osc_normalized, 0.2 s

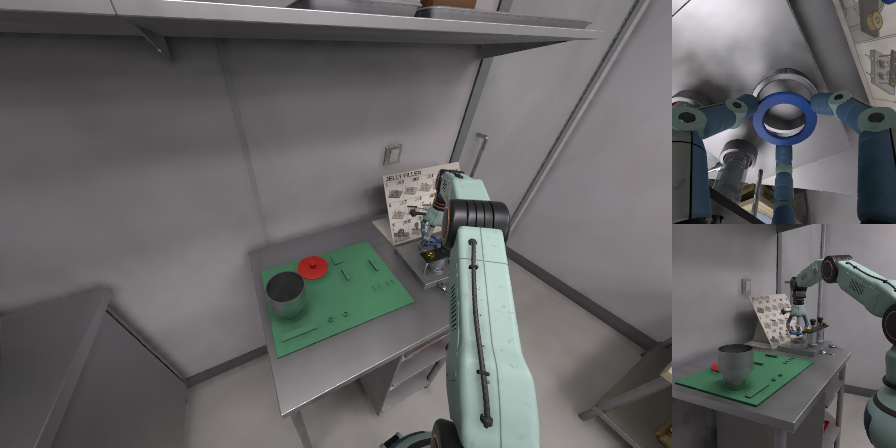R 453 -492 83, -1 0 -100, 35 -94 0, 54, tips 0 -34 146, 31 17 146, -31 18 146. Base. Camera 48 167 665, 70 -39 -60, -49 -87 0

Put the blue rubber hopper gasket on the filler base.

[0.000, -0.001, -0.013, 0.000, 0.000, 0.000, 0.46, 0.000, 0.000, 0.000, 0.000, 0.000, 0.000, 0.005, -0.006, -0.001, 0.000, 0.000, 0.000]
